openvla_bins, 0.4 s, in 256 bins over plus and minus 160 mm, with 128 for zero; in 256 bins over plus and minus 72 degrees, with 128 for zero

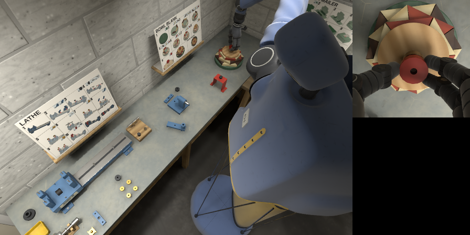R 429 -552 1668, 0 54 84, 23 82 -52, 33, tips 0 -27 176, 15 29 178, -15 27 178. Base. Camera 2106, 0 -54 -84

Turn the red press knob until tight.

131 128 128 128 164 186 30 128 128 128 128 128 128 128 128 128 128 128 128
